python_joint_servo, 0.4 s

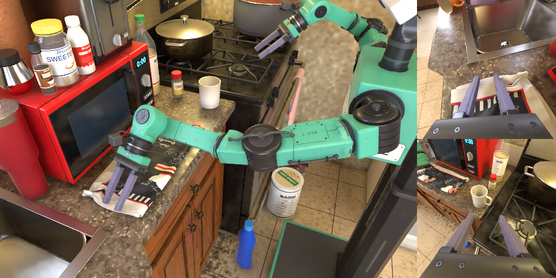R joints 143 94 -116 125 -83 63 8, 443 -198 188, 69 35 -63, 45 -89 -1, 59. L joints 73 28 -70 39 25 -87 -87, 619 477 19, 12 72 -68, 99 -17 0, 33. Torso joints 710. Camera 202 842 622, 31 -72 -62, -92 -39 0
right.servo_j([2.488, 1.639, -2.020, 2.175, -1.450, 1.104, 0.138])
right.gripper.move(0.059)
left.servo_j([1.278, 0.495, -1.225, 0.689, 0.429, -1.515, -1.526])
left.gripper.move(0.033)
torso.move(0.710)

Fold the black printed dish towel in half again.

right.servo_j([2.482, 1.693, -1.999, 2.162, -1.443, 1.148, 0.079])
left.servo_j([1.278, 0.486, -1.231, 0.669, 0.431, -1.502, -1.527])
left.gripper.move(0.030)
